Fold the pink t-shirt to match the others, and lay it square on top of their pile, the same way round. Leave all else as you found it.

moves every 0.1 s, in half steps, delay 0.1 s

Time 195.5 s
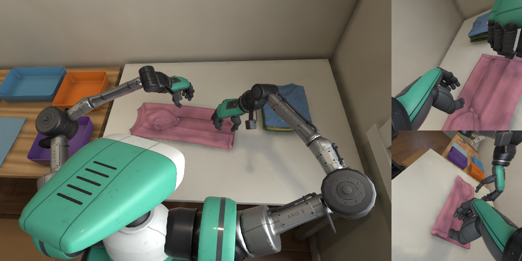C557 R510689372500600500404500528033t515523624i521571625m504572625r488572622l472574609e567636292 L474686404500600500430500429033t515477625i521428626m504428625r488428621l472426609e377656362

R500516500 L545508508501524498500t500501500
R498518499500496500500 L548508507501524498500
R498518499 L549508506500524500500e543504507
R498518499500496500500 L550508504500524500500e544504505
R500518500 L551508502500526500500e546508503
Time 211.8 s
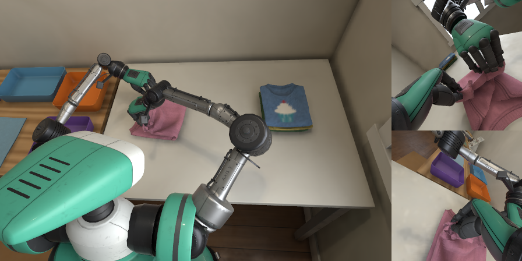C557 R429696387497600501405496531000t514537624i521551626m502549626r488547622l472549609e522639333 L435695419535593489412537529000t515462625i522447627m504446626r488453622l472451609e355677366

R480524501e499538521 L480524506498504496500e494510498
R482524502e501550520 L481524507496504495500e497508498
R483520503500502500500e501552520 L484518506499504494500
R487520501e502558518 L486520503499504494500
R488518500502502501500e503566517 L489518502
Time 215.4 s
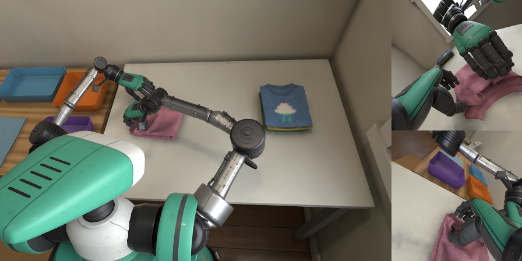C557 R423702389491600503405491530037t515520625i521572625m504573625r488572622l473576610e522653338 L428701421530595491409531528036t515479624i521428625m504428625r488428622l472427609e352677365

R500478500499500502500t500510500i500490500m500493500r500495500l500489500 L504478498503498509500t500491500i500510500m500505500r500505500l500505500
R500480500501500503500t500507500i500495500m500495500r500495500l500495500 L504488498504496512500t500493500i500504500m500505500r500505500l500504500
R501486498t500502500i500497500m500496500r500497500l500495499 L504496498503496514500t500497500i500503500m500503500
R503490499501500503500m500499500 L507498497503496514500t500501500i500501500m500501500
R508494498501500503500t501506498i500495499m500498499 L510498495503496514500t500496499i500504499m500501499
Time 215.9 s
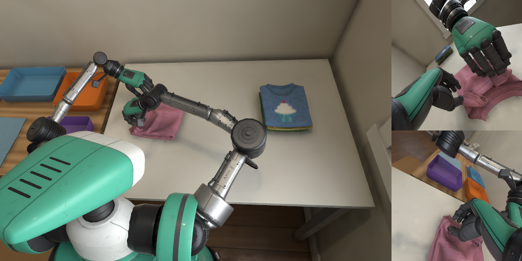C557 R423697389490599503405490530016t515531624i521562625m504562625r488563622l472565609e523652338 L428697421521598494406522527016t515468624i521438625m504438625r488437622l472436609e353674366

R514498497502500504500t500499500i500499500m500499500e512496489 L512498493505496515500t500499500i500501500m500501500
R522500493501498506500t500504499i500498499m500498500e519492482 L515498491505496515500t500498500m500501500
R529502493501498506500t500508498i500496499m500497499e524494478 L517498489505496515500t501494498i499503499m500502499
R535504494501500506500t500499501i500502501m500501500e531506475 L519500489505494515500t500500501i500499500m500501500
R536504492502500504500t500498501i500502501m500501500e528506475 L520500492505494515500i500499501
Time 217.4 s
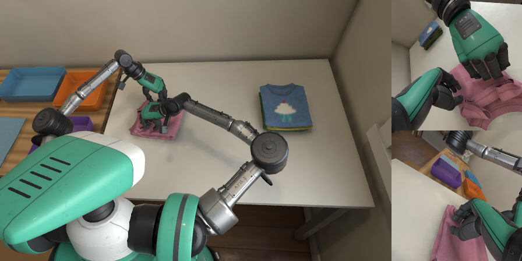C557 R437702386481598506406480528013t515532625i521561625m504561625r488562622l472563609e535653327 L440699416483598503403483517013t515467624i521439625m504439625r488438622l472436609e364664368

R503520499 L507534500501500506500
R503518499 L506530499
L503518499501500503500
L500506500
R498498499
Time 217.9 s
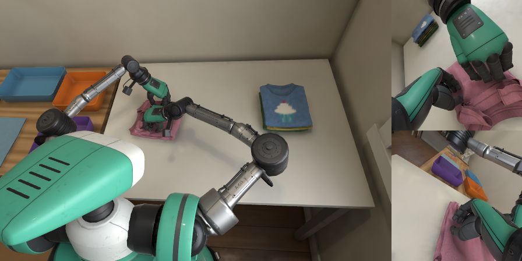C557 R438706386480598506406479528013t515532625i521561625m504561625r488562622l472563609e535654326 L441706416479598503404479517013t515467624i521439625m504439625r488438622l472436609e366666368

hold
hold
hold
R500500500 L498500499
R498502499 L498502499
hold
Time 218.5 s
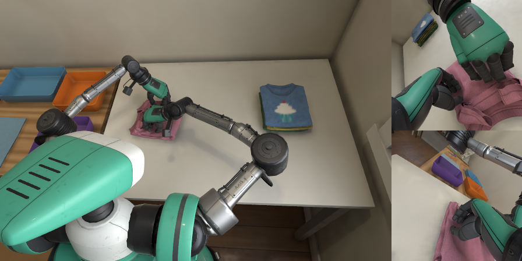C557 R438706386480598506406479528013t515532625i521561625m504561625r488562622l472563609e535654326 L441706416479598504404479517013t515467624i521439625m504439625r488438622l472436609e366666368

R498502499 L500502500
R500502500 L500502500
hold
R500502500 L498502499
R500502500 L498502499
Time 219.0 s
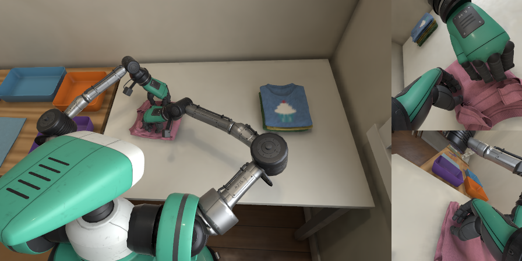C557 R437707386480598506406479528013t515532625i521561625m504561625r488562622l472563609e535655327 L441707416479598504404479517013t515467624i521439625m504439625r488438622l472436609e366667368

R500504500 L498504499
hold
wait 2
L500500500
R498502499 L500504500
R498506499 L500506500
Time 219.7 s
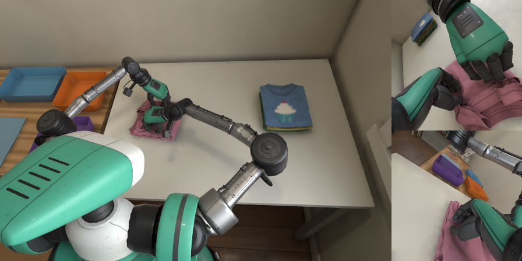C557 R437707386480598506406479528013t515532625i521561625m504561625r488562622l472563609e535655327 L440707416479598504404479517013t515467624i521439625m504439625r488438622l472436609e366667368

R498508499 L500508500
R500506500 L498510499
R500504500 L498508499
R500504500 L498504499
R498504499 L500502500
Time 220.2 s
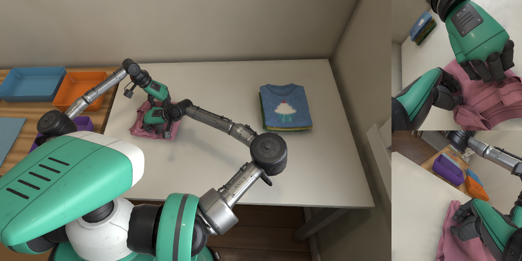C557 R437709386480598506406479528013t515533625i521561625m504561625r488562622l472563609e535655327 L440710416479598504404479517013t515467624i521439625m504439625r488438622l472436609e365668368

L500504500
hold
R500502500t499500500 L497502501
L497502501
Li501499500
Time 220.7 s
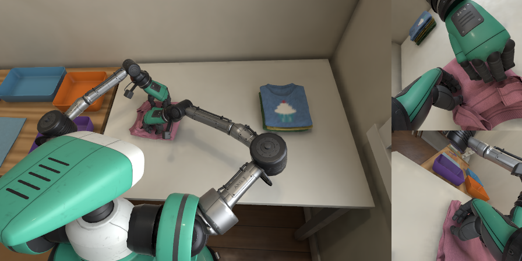C557 R437709386480598506406479528013t515533625i521561625m504561625r488562622l472563609e535655327 L440710416479598504404479517013t515467624i521440625m504439625r488438622l472436609e365668368

L500502500
R500502500
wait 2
Li500499500
R497502501t500498499i500501500m500501500r500501500l500502500 Lt500502500i499497500m500498499r500499500l500499500
R496502502499500497500t500492499i500507500m500507500r500507500l500507500 L497502501499500497500t500508500i499491500m500492499r500493500l500493500
R493502503499500494500t500484499i500512500m500512500r500509500l500511501 L494502501499500494500t500513500i499483500m501484499r500491500l500489500
R492502502498500492500t500477499i500516500m500516500r500514500l500512500 L492502502498500492500t500516500i500477500m501480500r500486500l500485500
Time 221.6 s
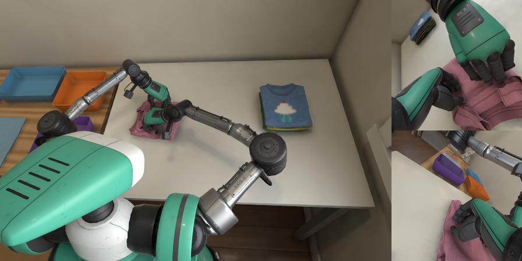C557 R437710386480598506406480528016t515531623i521563625m504563625r488564622l472566609e534655328 L440710416480598504404480517017t515469624i521437625m504437624r488436622l472434609e365669368

R492502502498500492500t501471499i500517500m500517500r500517500l500515500 L492502502498500492500t500518500i500472499m501476499r500483500l500483500
R493502503497500493500t501468498i500518500m500516500r500514501l500517499 L492504502499500494500t500518500i500470497m500474498r500486501l501486500
R493502503499500494500t502469497i500518500m500517500r500516500l500517497 L494504501499500494500t500518500i500469496m500473497r500484500l500484496
R494504501498500496500t502470495i500518500m500517500r500516499l500514495 L494504501t500517500i500472494m500474496r500481499l500486494
R494504501498500496500t502473492i500519498m500517500r500516499l500513494 L493504503499500497500t500516498i500480493m500477496r500478498l500489495
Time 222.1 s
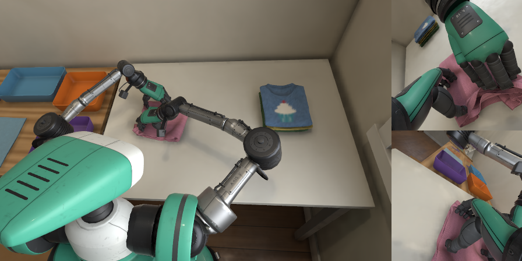C557 R435709387487599504405487529085t515492622i521590626m504592626r488590622l472594607e530652331 L438710416487599502402487517091t515500625i521393622m505394622r488409622l472406607e360671367

R493502503499500497500i500510498 L493504503499500497500r499483498l500492496
R493500503499500497500t501494497i500504499r500506500 L493502500499500497500i500499499m500494500r499488498
R492500502499500497500t501501500r500505500 L493500500499500497500i500506504m499502503
R493500500t500505502 L493500500499500497500i500510506m499506504r500498500
R494498501499500497500t500508504 L494500501i500513506m499510504r500504501
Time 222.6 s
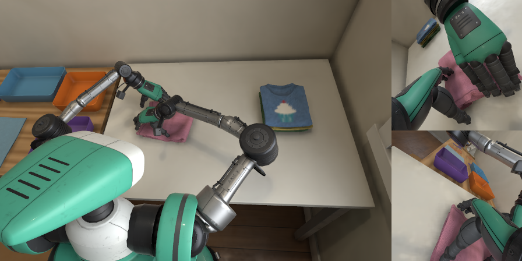C557 R434710387490599503405490529096t517472616i521606624m504606626r487605622l472604602e528650332 L437711417490599502402490517096t515513623i521381618m505377620r487386620l472396602e358672367

R493498503t499510505 L493500503498500499500i500510505m500511504r500507502
R492498502t499510504 L492500502i500508503m500512503
R492500502501500498500t499509504 L490502501500500500500m500510502r500503501
R493500503t499509503 L493502500501500498500i501503501m500509502
R493500503499500497500t500508503 L492502502i501499500m500507502
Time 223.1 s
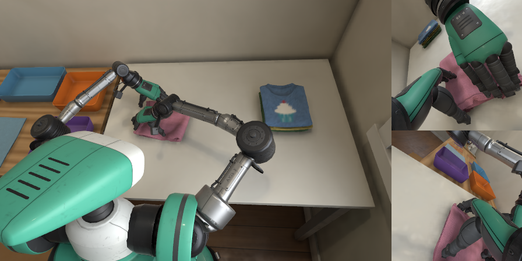C557 R432710388492600503405492529096t516484621i521606624m504606625r487607622l472604602e527649334 L435710417492600501402492517096t515512623i521398625m504390625r487392622l472396602e357672367

R493502503t500507502 L492502502i501497499m500505501
R492502502t500506502 L492502502498500499500i500496499
R492500502 L493502500i500497499
R493500503500500500500 L493502500i500497499
R493500503 L494502501
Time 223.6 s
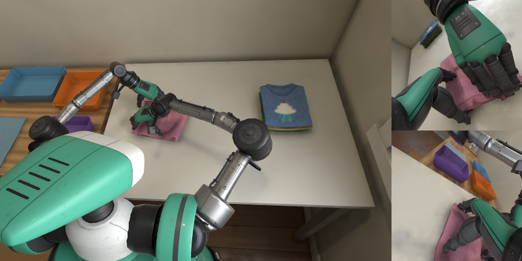C557 R430710388494600502404493529096t515491624i521606624m504606625r487607622l472604602e524648335 L433710417494600501402494517096t515512623i521396625m504395626r487393622l472396602e355673366

R493502503t499501500 L494502501m500502500
R492502502500500500500 L493502500500500500500m500501500
Rt499500500 L492500502
R494500501 L492500502
R493500503500500500500t500501500 L493500503500500500500
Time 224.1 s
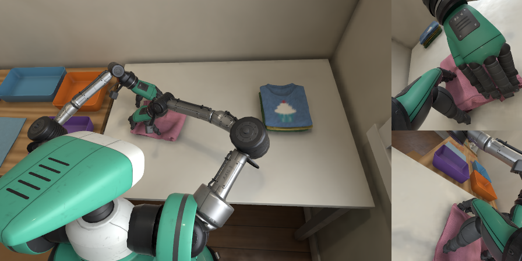C557 R429710389494600502404494529096t515490624i521606624m504606625r487607622l472604602e523648336 L431711418494600501402494517096t515512623i521394624m504394625r487393622l472396602e354674366

R492500502t500501500e496510507 L494500501m500501500
R492500502498500499500e497516508 L493500500
R493500503t501500500e500522507 L493500500500500500500
R493500503e500524507 L492500502
R494500501e500528507 L492500502
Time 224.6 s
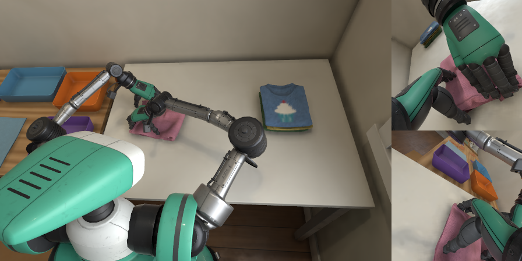C557 R427710389495600501404495529096t515489623i521606624m504606625r487607622l472604602e522652338 L430710418495600501402495517096t515512623i521394624m504394625r487393622l472396602e352674366

R493502500501500498500t500501500e500532507 L493502500500500500500
Re502524504 Lm500501500
Rt500502500
hold
Lm500500501
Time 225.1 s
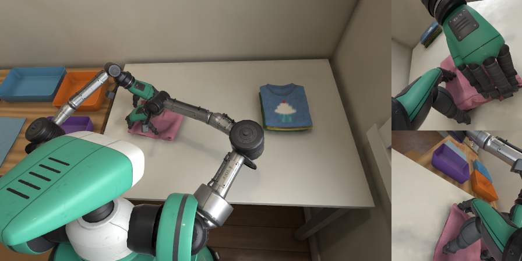C557 R426710389496600501404496529096t516489623i521606624m504606625r487607622l472604602e522656339 L429711418495600501402495517096t515512623i521394624m504394625r487393622l472396602e352674365

Rt500502501 Li500501500
Rt500502500
Rt500503500
Rt500502500
hold
hold
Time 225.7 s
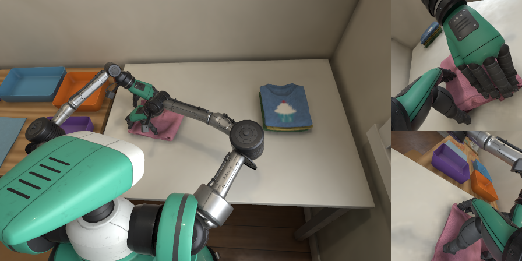C557 R426710389496600502404496529096t516491623i521606624m504606625r487607622l472604602e522656339 L429711418495600501402495517096t515512623i521395624m504394625r487393622l472396602e352674365

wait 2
Lm500500499
Li500501500
Rt499501500 Li500502500
Li499503501
Li499505501
Li499506502
Li500506502m501500501
hold
Li500504501
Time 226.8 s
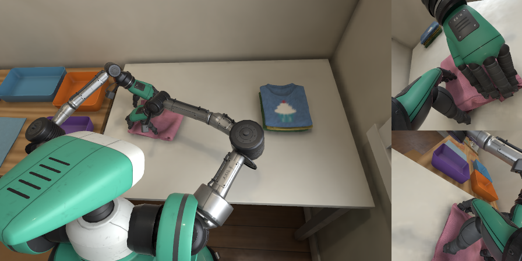C557 R426710389496600502404496529096t515491623i521606624m504606625r487607622l472604602e522656339 L429711418495600501402495517096t515512623i520402626m504394626r487393622l472396602e352674365

Rt500501500 Li500503501
hold
Li501502500
Li501501500
hold
Lm500500499
hold
Lm499499500
Li500500499
Li500500499
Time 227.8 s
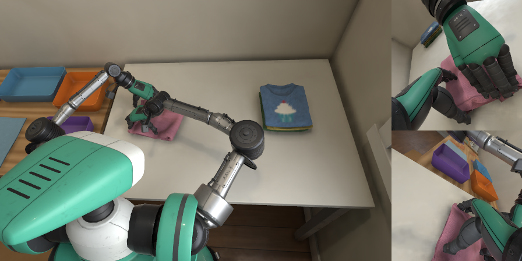C557 R426710389496600502404496529096t515491623i521606624m504606625r487607622l472604602e522656339 L429711418495600501402495517096t515512623i521403626m504394625r487393622l472396602e352674365

Li500501501
Li500503502
Li500503501
Li500501500
Li500498499
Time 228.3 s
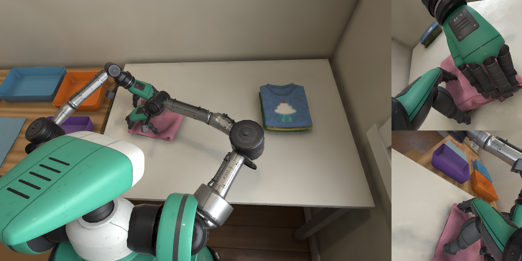C557 R426710389496600502404496529096t515491623i521606624m504606625r487607622l472604602e522656339 L429710418495600501402495517096t515512623i521405627m504393625r487393622l472396602e352674365

Li500494498
Li501491497
L500500500i501490496m500500499
R498498499501500503500 L499494502500500500500i501489496
R497496501503500507500e506494494 L497488501498500499500i500489496
R497492501502500508500e507488493 L498482499i500490496
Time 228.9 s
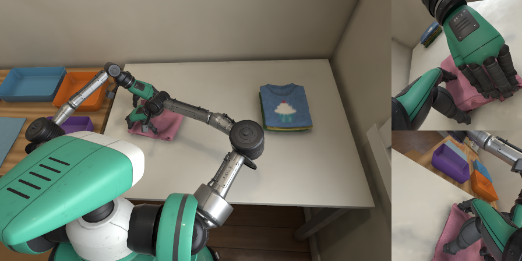C557 R425710389495600502404495529096t515491622i521606624m504606625r487607622l472604602e522656339 L428710418495600501402495517096t515512623i521399626m504393625r487393622l472396602e352674366

R496488499502502511500e508488491 L498478499499500497500i500495498
R497486498502502511500 L500476500i500498500m500500501
R497482498503502509500 L500474500499502497500
R492476497503504509500t500498501 L504476498
R491470499503504509500t500497501 L506474499499504497500
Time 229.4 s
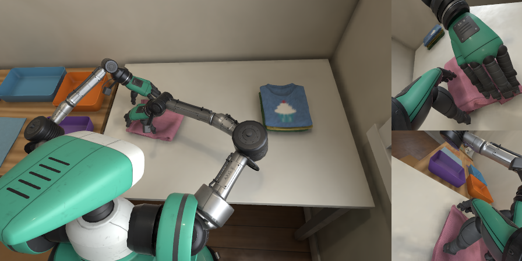C557 R424707389487599504406486530096t515491623i521605624m504606625r487607622l472604602e524654337 L428705418497600500402497518096t515512623i521394624m504393625r487393622l472396602e352672366

R492462497503504509500t500497500 L506472499
R496462495502506508500 L507470500499504497500
R497464493501510506500 L508472498499504497500
R501468496500512500500 L508474498499504497500
R504470493499512497500 L510474499501504498500e512480503
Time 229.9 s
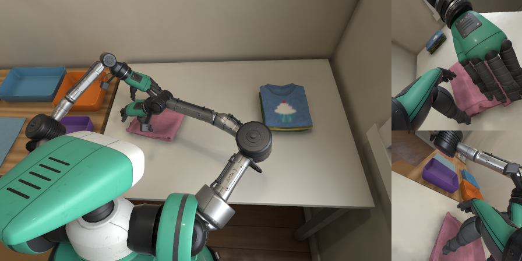C557 R423698389481598507409479535096t515488623i521605624m504606625r487607622l472604602e526650334 L430698418500600500402500521096t515513623i521394624m504393625r487393622l472396602e355670366

R507470493498514496500 L513474499500506500500
R510470492498514496500 L514474500500506500500
R513474492498514496500 L516476501500506500500
R515478491498512499500e512494486 L518478502500504500500
R518480490498512499500e514498485 L518480502500504500500
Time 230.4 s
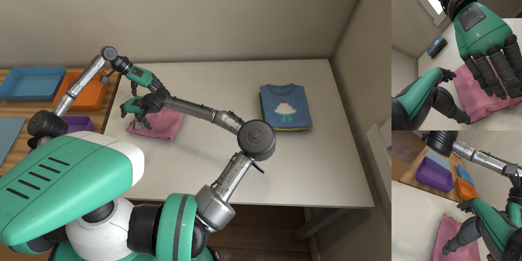C557 R425691387485598508413483547096t515488623i521605624m504606625r487607622l472604602e527643331 L434692418500600500403500526096t515513623i521394624m504393625r487393622l472396602e360665367

R519482489499512497500e515498484 L518480502500504500500
R521478490499510497500e510484480 L518478502502504501500
R520488487498510496500e512490482 L516488501500504500500
R520484492499510497500 L517482504500504500500
R518492490499508497500 L514488500500504500500
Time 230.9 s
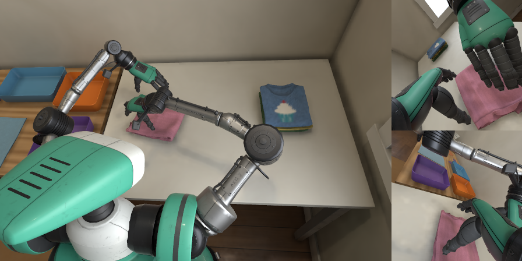C557 R430687384487599508418485555096t515488623i521605624m504606625r487607622l472604602e531642326 L438687419500600500404500529096t515513623i521394624m504393625r487393622l472396602e367662368

R517494492498506499500 L513490499
R510496495
hold
hold
hold
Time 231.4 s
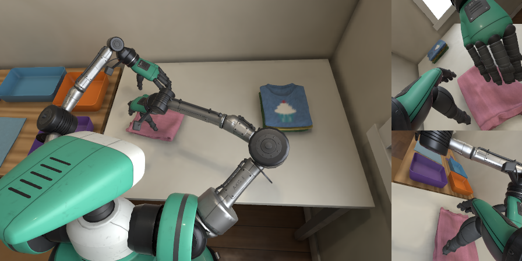C557 R433686383488599508420486558096t515488623i521605624m504606625r487607622l472604602e532641324 L440686419500600500405500531096t515513623i521394624m504394625r487393622l472396602e369661368

L500498500
hold
hold
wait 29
B500492500
B500477500
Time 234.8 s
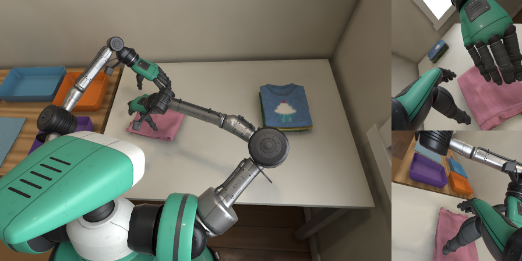C557 R433686383488599508420486558096t515488623i521605624m504606625r487607622l472604602e533641324 L440686419500600500405500530096t515513623i521394624m504394625r487393622l472396602e370661368

B500461500
B500451500
B500449500
B500456500
B500470500
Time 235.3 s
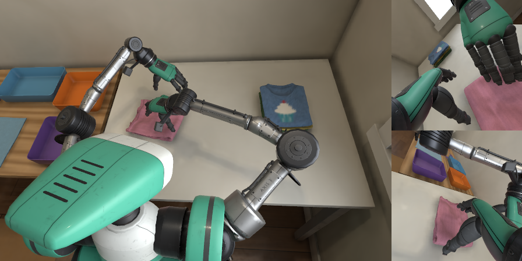C557 R452685381488599508420485558096t515488623i521605624m504606625r487607622l472604602e551641322 L459686417500600500405500530096t515513623i521394624m504394625r487393622l472396602e388661366

B500486500
hold
hold
hold
hold
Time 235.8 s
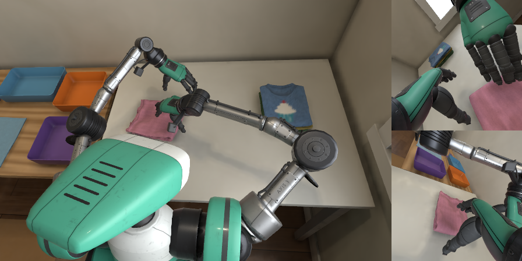C557 R459686380488599508420486558096t515488623i521605624m504606625r487607622l472604602e558641321 L466686416500600500405500530096t515513623i521394624m504394625r487393622l472396602e395661364

hold
R499500502500498500500t500505501i500495501m500495500r500495500l500497502 L499500497t500489502i500510502m500505500r500505500l500503502
R498500503500496500500t500510501i500489501m500490500r500489500l500492504 L499504497501500503500t500483502i500516502m500511500r500511500l500508504
R499500504502496501500t500511501i500489500m500489500r500488500l500491504 L502506497t500484501i500515501m500512500r500511500l500509504
R502502504502494501500t500513500i500492499m500488500r500488500l501492504 L503506495502500504500t500488500i500511500m500512500r500511500l500508504
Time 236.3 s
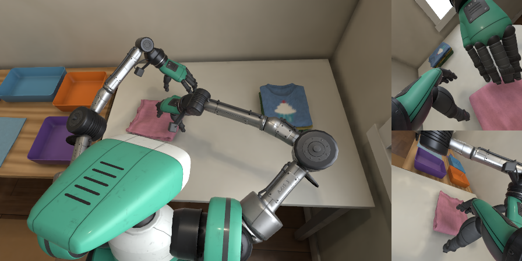C557 R459686380488599508419486556087t515495624i521596627m504599625r488599622l472598605e558642321 L466686416499600500405499530080t515500625i521407626m504402625r487401622l472401605e396661365

R501504506501494503500t500513500i500492499m500488500r500488500l501494503 L503506495502498504500t500488500i500510500m500512500r500511500l500506503
R501504506501494503500t500512500i500488500m500488500r500488500l500490502 L503506495501498506500t500486500i500511500m500512500r500511500l500509502
R500504507502494501500t500513500i500488500m500488500r500488500l500490501 L504508493501500506500t500487500i500511500m500512500r500511500l501510501
R503506507502492501500t500511500i500488500m500488500r500488500l500489500 L504508493501500506500t500490500i500512500m500512500r500512500l500511500
R501508506502492501500t500510500i500488500m500488500r500488500l500488500 L504510493503500507500t500492500i500511500m500512500r500512500l500507499
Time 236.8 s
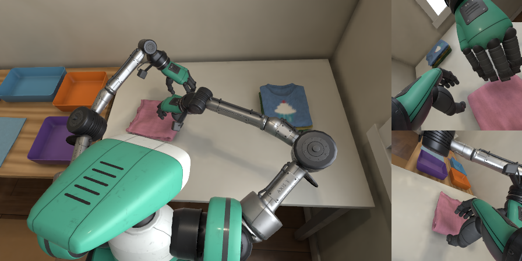C557 R460687382486599508416484552049t515515624i521579625m504579626r488579622l473583609e559644322 L467688414495600501405495530042t515480624i521424626m504421626r487419622l473417610e396662365

R501508506501492503500t500509500i500489500m500489500r500493500l500488500 L503512495t500498500i500507500m500507500r500512500l500509499
R501510506501492503500t500507500i500495500m500494500r500495500l500495500 L503512495501500506500t500498500m500506500r500506499l500510500
R501512506501492503500t500503500i500497500m500497500r500497500l500496500 L502512494501498506500i500502499m500501499r500504499l500506500
R501514506502492501500t500499500 L503512495503498507500t501493498i500504498m500502499l500504500
R501514506502492501500t500504499i500496499m500498499 L502514497503498507500t500499500i500501500m500501500r500501500
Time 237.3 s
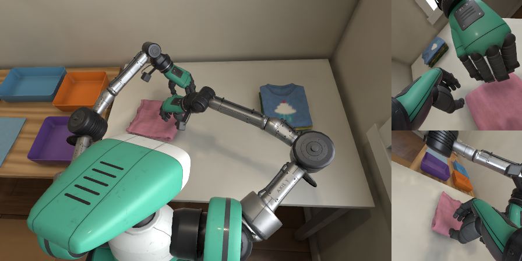C557 R460689383484598508413482546027t515526624i521568625m504567626r488568622l472571609e559647323 L468691413490599502405490529027t515475625i521434626m504432625r487432621l473429609e396662365

R501514503502492501500t500502500i500499500m500500499 L502514497503500507500t500496499i500501500m500502500l500501500
R501514503501490503500t500503500i500499500m500499500 L502516497503500507500t500493499i500503500m500503500
R501514503501490503500t500499500i500501500m500501500 L501516498t500501500i500498500m500501500
R500516500501492503500t500499500i500501500 L500516500502500504500
R500516500502492501500 L500514500502500504500t500505501
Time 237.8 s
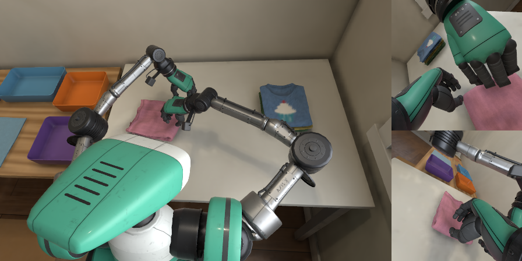C557 R460693384481598507410480538024t515527624i521566625m504566625r488568622l472569609e560652325 L468695413485599505405484528020t515470623i521436625m504434625r487433621l473431609e396663365

R500516500502492501500 L501514498501500506500
R500516500502494501500e499502502 L501516498
R500520500501494503500e500500500 L500516500501500503500
R501520498501494503500 L500516500501500503500
R501520498500494500500 L500514500502500504500
